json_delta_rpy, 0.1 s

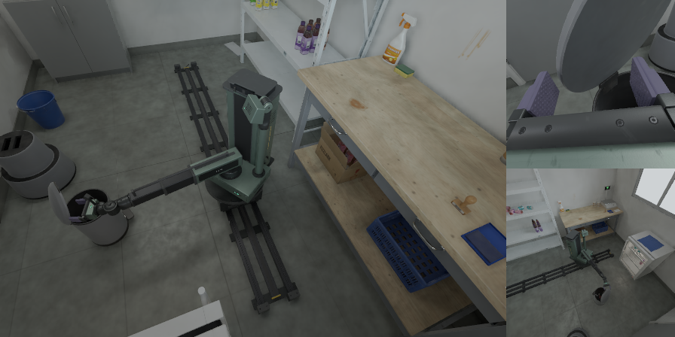R 808 -449 475, 64 -77 0, -77 -64 1, 94. Base. Camera 836 638 1697, -53 -31 -79, -55 83 5

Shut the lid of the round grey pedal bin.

{"arm": {"position": {"x": -11.6, "y": 5.1, "z": 0.1}, "rotation": {"roll": 0.0, "pitch": 0.0, "yaw": 3.5}}}
